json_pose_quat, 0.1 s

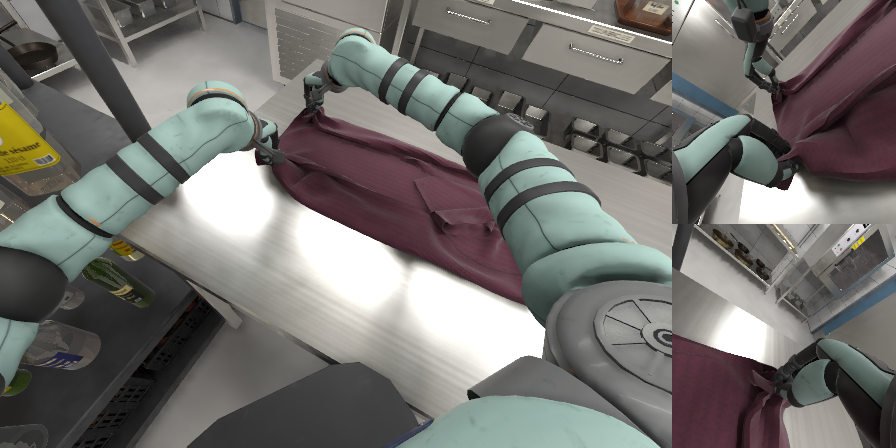R 727 -255 46, 8 1 -100, 98 18 8, 0, tips 10 40 102, 18 46 105, 3 47 105. L 604 -110 44, 6 -4 -100, -82 57 -7, 1, tips 14 -34 103, 18 -49 105, 3 -48 104. Base. Head -24 46. Camera 174 -34 460, 47 -28 -84, -40 -91 9
{"right": {"position": [0.727, -0.255, 0.046], "rotation": [0.026, 0.639, 0.769, 0.030], "gripper": 0.000, "thumb": [0.010, 0.040, 0.102], "index": [0.018, 0.046, 0.105], "middle": [0.003, 0.047, 0.105]}, "left": {"position": [0.604, -0.110, 0.044], "rotation": [0.018, -0.462, 0.886, -0.030], "gripper": 0.001, "thumb": [0.014, -0.034, 0.103], "index": [0.018, -0.049, 0.105], "middle": [0.003, -0.048, 0.104]}, "base": [0.000, 0.000, 0.000], "head": [-0.420, 0.803]}

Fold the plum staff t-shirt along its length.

{"right": {"position": [0.720, -0.262, 0.056], "rotation": [0.032, 0.648, 0.760, 0.038], "thumb": [0.014, 0.051, 0.097], "index": [0.016, 0.033, 0.100], "middle": [0.004, 0.040, 0.102]}, "left": {"position": [0.596, -0.116, 0.055], "rotation": [0.022, -0.465, 0.884, -0.043], "gripper": 0.000, "thumb": [0.014, -0.048, 0.097], "index": [0.017, -0.038, 0.101], "middle": [0.004, -0.044, 0.102]}, "head": [-0.418, 0.803]}
